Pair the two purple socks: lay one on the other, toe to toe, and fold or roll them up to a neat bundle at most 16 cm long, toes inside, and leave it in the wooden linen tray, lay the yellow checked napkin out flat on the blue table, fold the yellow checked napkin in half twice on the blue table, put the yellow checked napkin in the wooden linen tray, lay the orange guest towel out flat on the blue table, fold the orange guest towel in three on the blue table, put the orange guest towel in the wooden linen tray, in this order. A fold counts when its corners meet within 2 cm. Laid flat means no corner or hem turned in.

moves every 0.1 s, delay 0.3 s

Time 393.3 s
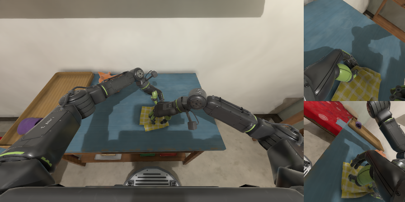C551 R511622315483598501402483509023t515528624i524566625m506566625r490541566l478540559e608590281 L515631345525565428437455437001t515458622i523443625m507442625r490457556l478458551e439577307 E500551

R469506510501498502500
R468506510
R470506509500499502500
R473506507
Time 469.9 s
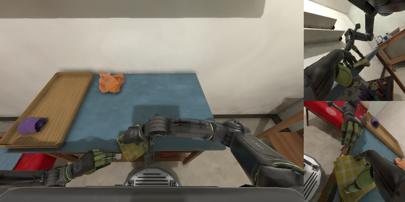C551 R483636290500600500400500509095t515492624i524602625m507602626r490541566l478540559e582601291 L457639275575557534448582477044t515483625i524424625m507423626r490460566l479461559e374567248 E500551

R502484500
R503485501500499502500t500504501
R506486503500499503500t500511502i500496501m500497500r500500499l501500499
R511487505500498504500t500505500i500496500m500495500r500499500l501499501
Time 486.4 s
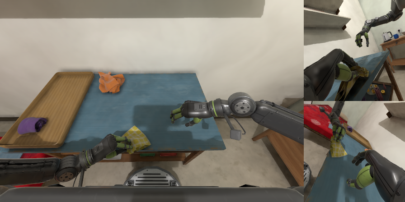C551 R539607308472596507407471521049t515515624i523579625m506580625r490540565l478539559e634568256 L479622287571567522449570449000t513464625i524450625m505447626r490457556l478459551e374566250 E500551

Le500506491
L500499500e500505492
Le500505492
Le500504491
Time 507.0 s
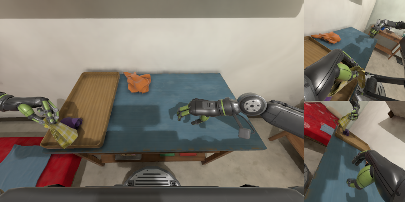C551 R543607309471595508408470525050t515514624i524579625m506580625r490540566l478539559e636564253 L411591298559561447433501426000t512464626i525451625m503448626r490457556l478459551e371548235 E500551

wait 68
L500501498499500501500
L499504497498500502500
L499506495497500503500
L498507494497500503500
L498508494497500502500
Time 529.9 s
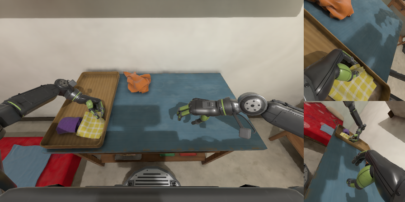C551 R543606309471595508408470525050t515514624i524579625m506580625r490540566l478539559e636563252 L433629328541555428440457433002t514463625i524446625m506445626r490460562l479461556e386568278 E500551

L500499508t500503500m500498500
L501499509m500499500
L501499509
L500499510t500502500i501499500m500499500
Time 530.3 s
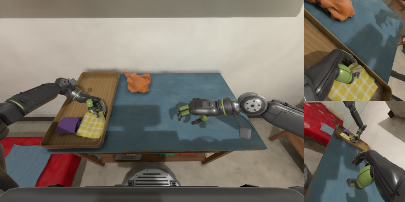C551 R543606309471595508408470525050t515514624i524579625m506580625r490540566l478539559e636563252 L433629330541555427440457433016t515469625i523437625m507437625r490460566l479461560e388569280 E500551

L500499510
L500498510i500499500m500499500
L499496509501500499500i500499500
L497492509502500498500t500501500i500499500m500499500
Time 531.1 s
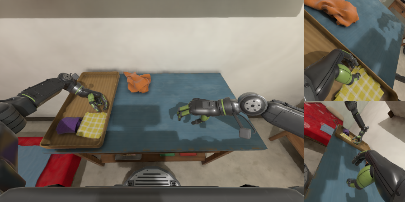C551 R543606309471595508408470525050t515514624i524579625m506580625r490540566l478539559e636563252 L432627340542556429439460432021t515471624i524435625m507435625r490460566l479461560e394570287 E500551

L494484506503500498500
L495487505502500498500
L498493502
hold
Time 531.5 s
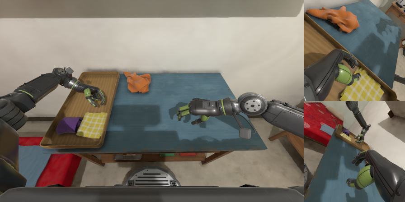C551 R543607309471595508408470524050t515514624i524579625m506580625r490540566l478539559e635564252 L429620344544558431438465430023t515472624i524434625m507434625r490460566l479461560e395567288 E500551

hold
hold
R489500498500501500500
R477501498500503500500
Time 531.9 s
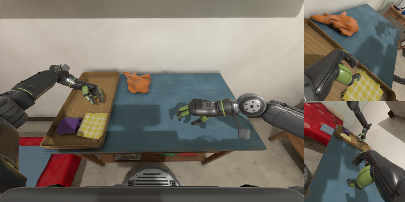C551 R543607309471595508408470525050t515514624i524579625m506580625r490540566l478539559e635564252 L428619344545557432437466430023t515472624i524434625m507434625r490460566l479461560e395567289 E500551

R468501498500503500500
R464501497500503500500
R461502496501503500500
R458502496501503500500 L500499499
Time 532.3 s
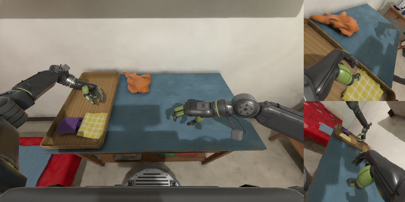C551 R534608309471595508409470527050t515514624i524579625m506580625r490540566l478539559e633569258 L428619344545557431437466430023t515472624i524434625m507434625r490460566l479461560e395567289 E500551

R454501496500503500500
R451501496500503500500
R450501496501503500500
R449502496501504500500
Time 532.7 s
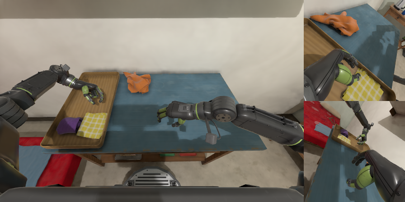C551 R516609307471595509410470531050t515514624i524579625m506580625r490540566l478539559e622581271 L428619344545558431437466430023t515472624i524434625m507434625r490460566l479461560e395567289 E500551

R449502496500504501500
R449502496500503501500
R450502496501503500500
R451503496501503500500
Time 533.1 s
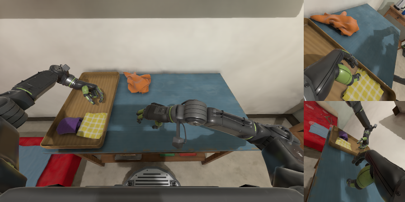C551 R494610306472595511412470536050t515514624i524579625m506580625r490540566l478539559e601595284 L428619344545557431437466430023t515472624i524434625m507434625r490460566l479461560e396567289 E500551

R452503495500503500500
R454503496500503500500
R456503496501503500500
R460503495501503501500e458504502
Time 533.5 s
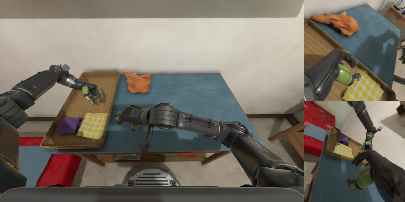C551 R472612305473595512413470540050t515514624i524579625m506580625r490540566l478539559e577603290 L428619344545557431437466430023t515472624i524434625m507434625r490460566l479461560e396567289 E500551

R464503495501503501500
R467503495501503500500 L501498499501500500500
R469504495500502500500e471492504
R471505495500502501500e477483512
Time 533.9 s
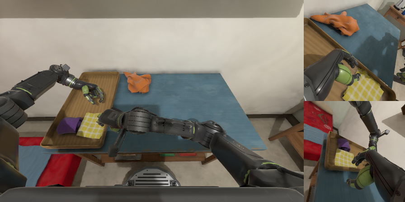C551 R454613303473595514415470543050t515514624i524579625m506580625r490540566l478539559e558605291 L429619344545557431437466430023t515472624i524434625m507434625r490460566l479461560e396567289 E500551

R473506496e479480515
R474508495e478481512
R476508495500501500500e479484508
R480508496
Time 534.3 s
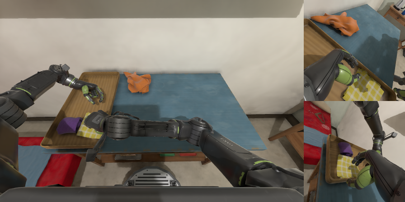C551 R441616301474595515416470546050t515514624i524579625m506580625r490540566l478539559e547599294 L429619344545558432437466430023t515472624i524434625m507434625r490460566l479461560e396567288 E500551

R485509496500501501500
R490510497500501501500
R495510498
R499510499
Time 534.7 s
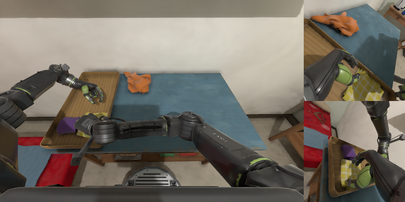C551 R431621300473595515417470547050t515514624i524579625m506580625r490540566l478539559e540596295 L429618344545558432437466430023t515472624i524434625m507434625r490460566l479461560e396566288 E500551

R500510498e499502498
R500510498
R500509499
R500507499
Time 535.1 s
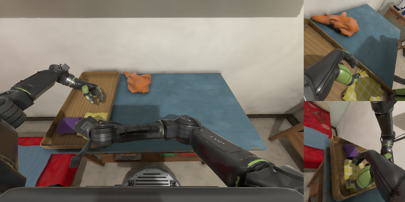C551 R430625299473595515417470547050t515514624i524579625m506580625r490540566l478539559e538597293 L429618344545558432437466430023t515472624i524434625m507434625r490460566l479461560e396566288 E500551

hold
R501500499
hold
hold
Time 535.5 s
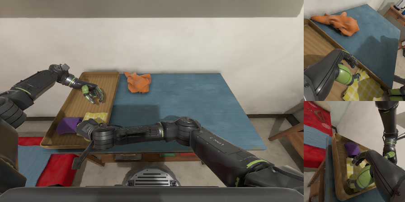C551 R429628299473595515417470547050t515514624i524579625m506580625r490540566l478539559e538599292 L429618344545558432437466430023t515472624i524434625m507434625r490460566l479461560e396566288 E500551

hold
hold
R501498499
R501498498
hold
R501498499
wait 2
R501502499
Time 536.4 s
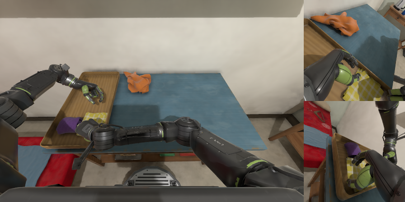C551 R429628299473595515417470547050t515514624i524579625m506580625r490540566l478539559e538599292 L429618344545558432437466430023t515472624i524434625m507434625r490460566l479461560e396566288 E500551

R501505499
R501506499
R501507499
R501507499
R501505500
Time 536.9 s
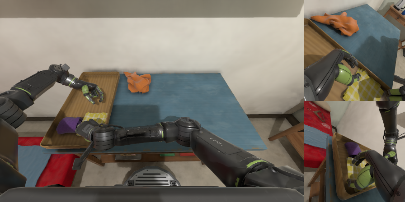C551 R429630299473595515417470547050t515514624i524579625m506580625r490540566l478539559e539599292 L429618344545558432437466430023t515472624i524434625m507434625r490460566l479461560e396566288 E500551

R501502501
R501500502
R501500503
R501500504 L501499499
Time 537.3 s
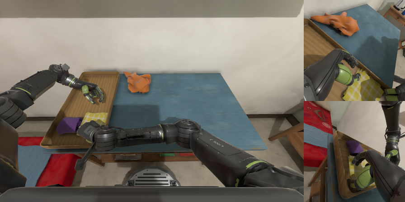C551 R429632299473595515417470547050t515514624i524579625m506580625r490540566l478539559e539600291 L429618344545558432437466430023t515472624i524434625m507434625r490460566l479461560e396566288 E500551

R501500504t499501500
R501500505
R501500505
R501500505
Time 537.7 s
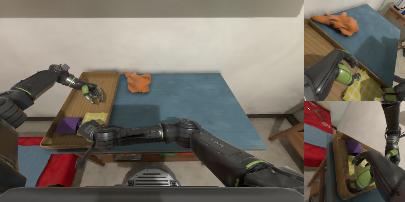C551 R429632301473595515417470547050t516514624i524579625m506580625r490540566l478539559e539600291 L429618344545558432437466430023t515472624i524434625m507434625r490460566l479461560e396566289 E500551

R501500504
R501500504t498499500
R501500504
R501500504
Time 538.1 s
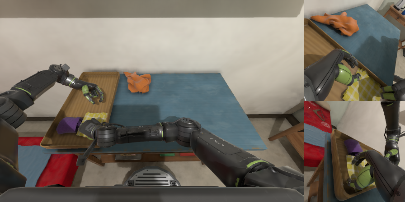C551 R429633303474595515417470547049t516515624i524579625m506580625r490540566l478539559e539599292 L429618344545558432437466430023t515472624i524434625m507434625r490460566l479461560e396566289 E500551

R501500503
R502500502
R502500501t498499500
R501500501
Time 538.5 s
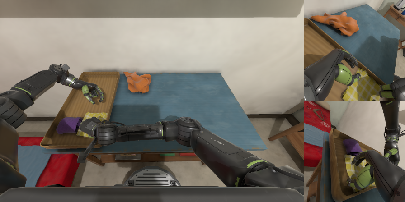C551 R429633305474595515417470547049t516515624i524579625m506580625r490540566l478539559e539599292 L429618344545558432437466430023t515472624i524434625m507434625r490460566l479461560e396566289 E500551

hold
Rt497498500
R501499499
R501495499
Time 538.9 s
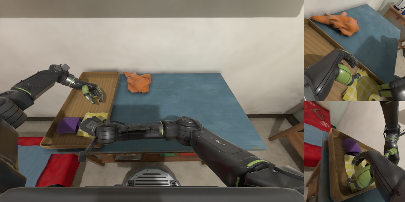C551 R429633305473595515417470547049t515515624i524579625m506580625r490540566l478539559e539599293 L429618344545558432437466430023t515472624i524434625m507434625r490460566l479461560e396566289 E500551

R502490498e499494504
R502485498t501500500
R501483498t502501500
R501482498
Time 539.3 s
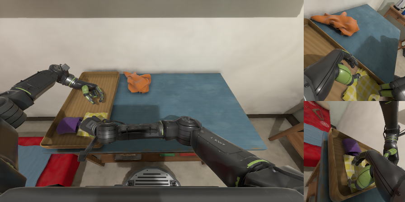C551 R430630305474595515417470547051t513513624i524579625m506580625r490540566l478539559e539598293 L429619344545558432437466430023t515472624i524434625m507434625r490460566l479461560e396567288 E500551

R502482498
R507482500500499500500
R514482502500497500500e511489512
R524482504500496500500e523480520
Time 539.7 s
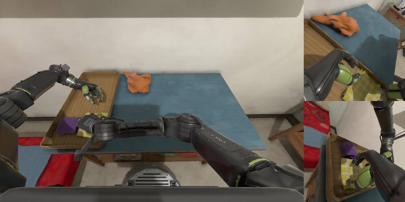C551 R430624304473595515417469547050t515514624i524579625m506580625r490540566l478539559e539595295 L429619344545558432437466430023t515472624i524434625m507434625r490460566l479461560e396567288 E500551

R534482506500496500500e532477521
R541481508500496500500
R545481508500496500500
R548483508500496500500
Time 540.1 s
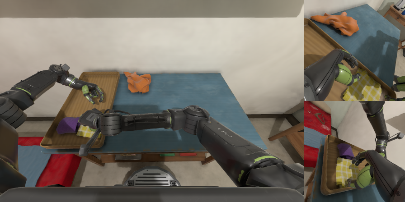C551 R439617306473595514415469543050t515514624i524579625m506580625r490540566l478539559e549588302 L429619344545558432437466430023t515472624i524434625m507434625r490460566l479461560e396567288 E500551

R548484508500496500500
R546485509500496500500
R542486508499496500500
R535488506499496499500
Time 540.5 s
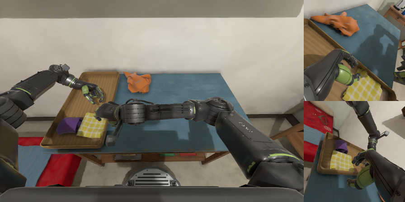C551 R459610310472595513413469538050t515514624i524579625m506580625r490540566l478539559e569583305 L429619344545558432437466430023t515472624i524434625m507434625r490460566l479461560e395567288 E500551

R527490504500496499500
R515493502
hold
R501499499
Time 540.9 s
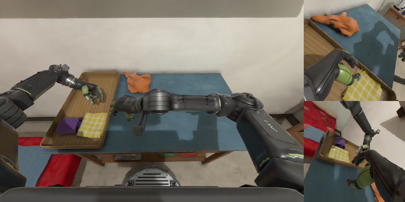C551 R474605313472595511411470533050t515514624i524579625m506580625r490540566l478539559e585576304 L428619344545558432437466430023t515472624i524434625m507434625r490460566l479461560e395567288 E500551

hold
hold
hold
L502498494505500502500t500499500i500501500m500501500
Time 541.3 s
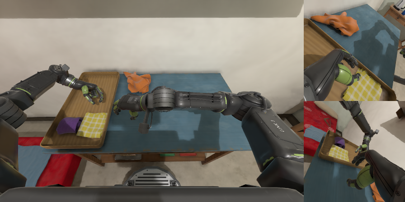C551 R475604314472595510410470533050t515514624i524579625m506580625r490540566l478539559e587575304 L428619344545558432437466430023t515472624i524434625m507434625r490460566l479461560e395567288 E500551

L503498488511500503500i500501500
L502497483513499504500t500494499i500502499m500503499r500500499l500500499
L503497480513499504500t500497500i500503500m500503500r500499500l500499500
L504497479513499504500t500495499i500502500m500503499r500500499l500500499
L504497479513499504500t500500501i500502501m500502501r500500501l500500501
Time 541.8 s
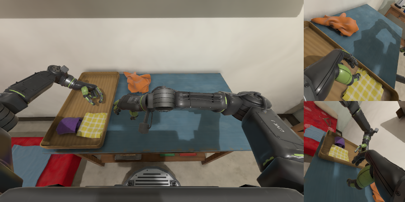C551 R475604314472595510410470533050t515514624i524579625m506580625r490540566l478539559e587575304 L429619340542568440439473426021t515471624i524435625m507435625r490460566l479461560e387565279 E500551

L504497478513499504500t500496499i500501499m500502499r500501500l500500499
L504498476513499504500t500500501i500502500m500502500l500500501
L505498475513499504500t500496499i500503499m500502499r500500499l500500499
L505498475513499504500t500500501i500503501m500501501r500499500l500500501
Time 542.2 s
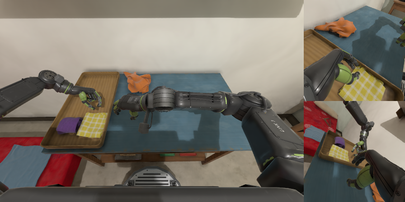C551 R475604314472595510410470533050t515514624i524579625m506580625r490540566l478539559e587576304 L430619332538581455441484421014t515467624i524438625m507438625r490460566l479461560e378561265 E500551

L505498476513499504500t500496499i500501500m500502500l500500499
L504498477513500504500t500500501i500502501m500502501r500500501l500500501
L504500477510499505500t500495499i499502499m500502499r500500499l500500499
L505502477507498506500t500502500i500501500m500499500r500501500l500500501
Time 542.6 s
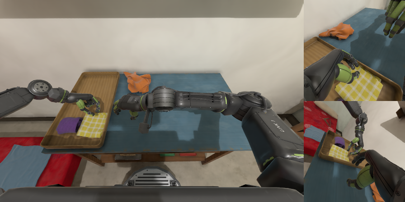C551 R475604314472595510410470533050t515514624i524579625m506580625r490540566l478539559e587576304 L432619323533590473443496418009t515465624i524440625m507440625r490460566l479461559e373556250 E500551

L505504475506497506500t499500500i500501500m500501500r500500501
L505505474506497506500t500502501m500499501r500500501
L505508474506498506500t500495499i500501499m500502499r500500499l500500499
L505509476506498506500t500496500i500505500m500505500r500500499l500500499
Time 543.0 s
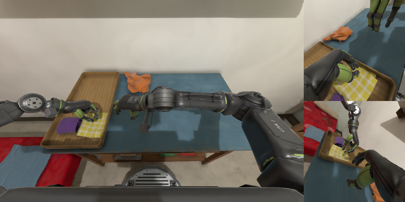C551 R475604314472595510410470533050t515514624i524579625m506580625r490540566l478539559e587575305 L433620315527595484444502417007t515463624i523442625m507441625r490460566l478461560e371551239 E500551

L505510478506497506500t500495500
L505511480506497506500m500504501r500500501
L504511485506498506500t500496500i500504500m500504500
L503510490506498505500t500496499i499504499m499503499r500499500
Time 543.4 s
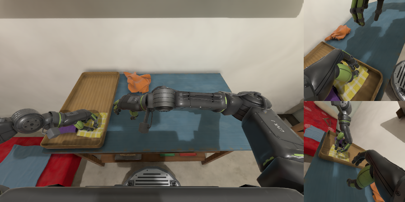C551 R475604314472595510410470533050t515514624i524579625m506580625r490540566l478539559e587575305 L434624305518598494448504415001t515461624i524445625m507445625r490460565l478461559e371547232 E500551

L502509495506498503500t501488496i498507498m499506497r500500497l501500498
L501510497505499501500t502481492i497510496m499509495
L501511498505500499500t502481492i498510496m499509495r500500497l501499497
L501511498505500499500r500500497
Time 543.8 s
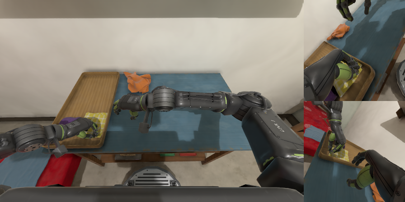C551 R475604314472595511410470533050t515514624i524579625m506580625r490540566l478539559e587575305 L435629300511599503450508414000t515458624i523449626m506448625r490460566l478461559e371546230 E500551

L501509499505500499500r500500497l501500498
L501507499505499499500r500500497l500500498
L500503499506497499500r500500497l500500498
L501500500506494498500l500500498
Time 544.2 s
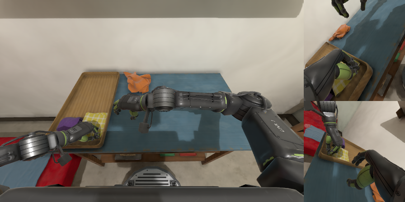C551 R475604314472595511410470533050t515514624i524579625m506580625r490540566l478539559e587576305 L436634299512599511451516414000t515455623i524450625m505450624r490460561l479460556e371548231 E500551

L501499501506493498500r500499497l500499498
L501499502506493498500l500499498
L501499503506492498500
L501499503506492497500r499499499l500499499
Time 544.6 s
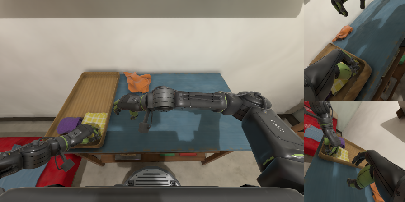C551 R475604314472595511410470533050t515514624i524579625m506580625r490540566l478539559e587576305 L436635300514597520458524413000t515455623i524450625m505450624r490460558l479460553e371550230 E500551

L501498503506493497500
L501499503506493498500r500499499l500499499
L501499502506492498500r500498499
L501499501506493498500
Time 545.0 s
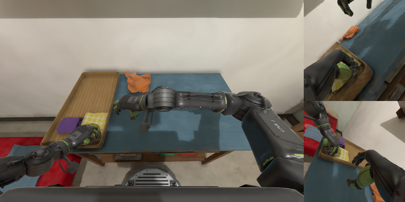C551 R475604314472595511410470533050t515514624i524579625m506580625r490540566l478539559e587576305 L436635301514595529468532411000t515455623i524450625m505450624r490459557l478459551e371551232 E500551

L501499500504496499500
L501499499
hold
hold
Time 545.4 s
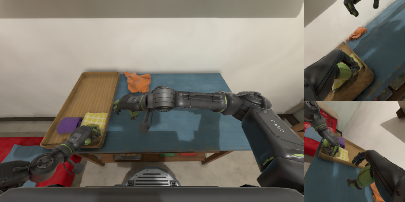C551 R475604314472595511410470533050t515514624i524579625m506580625r490540566l478539559e587576305 L436635302514591539478541411000t515455623i524450625m505450624r490457556l478458551e371553236 E500551

hold
L500498504493498502500
L501497507487497503500t502491496i498504498m501504498r500501502l500501501
L503497506488497502500t501502499i500497499m501497500r500502506l501503504
L503498504492497502500t500508501i501492501m501493501r500504507l500501506
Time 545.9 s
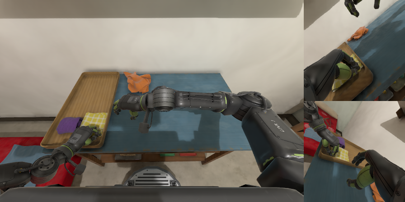C551 R475604314472595511410470533050t515514624i524579625m506580625r490540566l478539559e587576305 L436635302513592538479540411000t515455623i524450625m505450624r490457556l478458551e371553236 E500551

L502499503494497502500t500511501i500491500m501490501r500502507l500501505
L501498503495496501500
L501498503496496501500t500509501i499493500m500493501r500499503l500500502
L501499503496496501500m500495500
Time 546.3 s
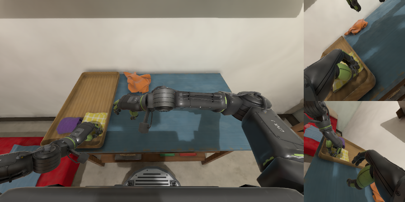C551 R475604314472595511410470533050t515514624i524579625m506580625r490540566l478539559e587576305 L436634305508597523482524404003t515462624i525443626m506443625r490460563l478460556e371553238 E500551

L501499504496496500500t500507500i500493500m500494500l501500502
L501499504497497500500t500504500i500496500
L502499504497498501500t500507500i500494500m500494500
L501499504497499501500l500501501
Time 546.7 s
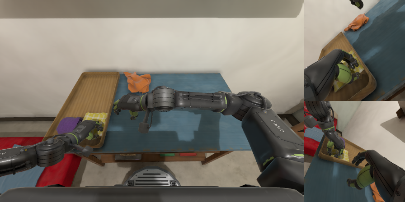C551 R475604314472595511410470533050t515514624i524579625m506580625r490540566l478539559e587576305 L436634306507598517488517402020t515471625i524436625m506436625r490460566l478460558e371554242 E500551

L501499504498499500500t500508500i500493500m500493500
L501499504498499500500t500505500i500496500m500496500
L501499504498498501500t500509500i500493500m500493500
L501499504498498501500i500496500m500496500
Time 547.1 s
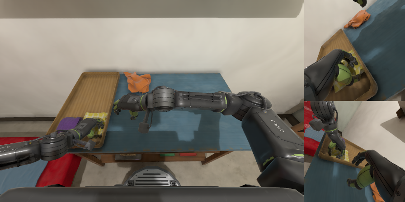C551 R475604314472595511410470533050t515514624i524579625m506580625r490540566l478539559e587576305 L436634308506599513490513401033t515478625i524429625m506429625r490460566l479461560e372554244 E500551

L501499504498499500500t500511499i500493500m500493500
L501499503i500496500
L501499503499500500500t500507500i500493500m500493500
L501499503t500502500i500494500m500494500
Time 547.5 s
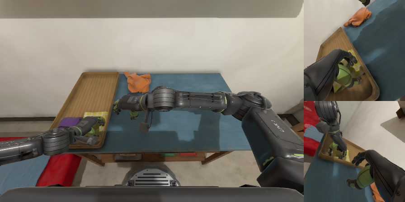C551 R475604314472595510410470533050t515514624i524579625m506580625r490540566l478539559e587575305 L436634310505599509492510401049t515487624i524422626m507422625r490460566l479461560e372554247 E500551

L502499504499500501500t500503501i500493500m500493500e500503502
L501499504499500501500t500503500i500495500m500494500
L501499503498499500500t500505500i500494500m500494500
L501499503t500505500i500495500m500494500
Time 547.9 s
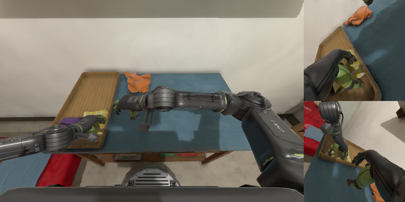C551 R475604314472595511410470533050t515514624i524579625m506580625r490540566l478539559e587576305 L436634312505600508492508401064t515493624i524414626m507414625r490460566l479461560e372555248 E500551

L501499503t500506500i500494500m500494500
L501499503t500505500i500495500m500495500
L501498504499500500500t500506500i500494500m500494500
L501498504t500505500i500495500m500494500
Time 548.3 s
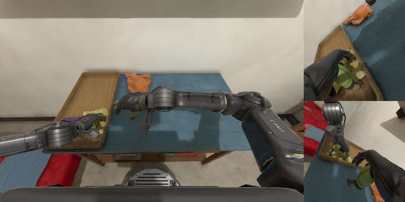C551 R475604314472595510410470533050t515514624i524579625m506580625r490540566l478539559e587576305 L436635313505600506493506400075t515498624i524408626m507408625r490460566l479461560e373556250 E500551

L501499504t500506500i500495500m500494500
L501499503t500505500i500495500m500494500
L501499503t500505499i500494499m500494500
L501499503
